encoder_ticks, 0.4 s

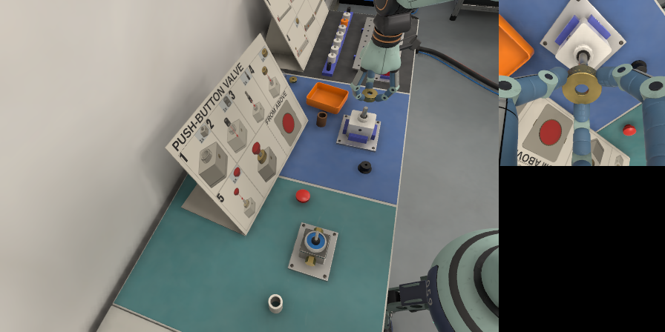R joints 67 21 99 10 57 -159, 185 -449 152, 0 0 -100, 6 100 0, 31, tips 0 -23 146, 20 12 145, -20 11 146. Torso joints 255. Base. Camera 391 218 723, 12 -59 -80, -99 -9 -8
2815,2283,3180,2162,2692,236,31,0,-23,146,20,12,145,-20,11,146,255,0,0,2048

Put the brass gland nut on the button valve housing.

2809,2312,3214,2169,2629,228,16,0,-6,138,-1,1,134,1,-1,134,255,0,0,2048
